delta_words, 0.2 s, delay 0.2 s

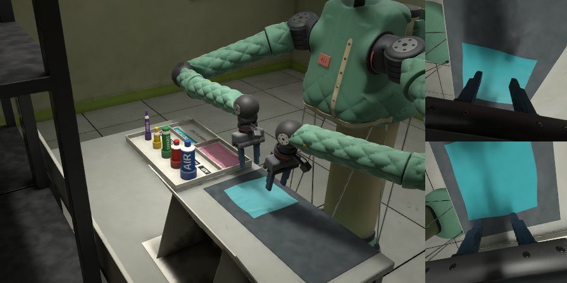R 141 778 1310, 9 99 -14, -86 1 -51, 51. L 218 777 1172, -10 98 16, -86 0 -51, 50. Base. Camera 871, 0 47 88, 100 -1 0

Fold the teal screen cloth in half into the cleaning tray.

R right 3 down 15 near 12 tipaway 0 L right 4 down 14 near 9 tipaway 0 B500500500
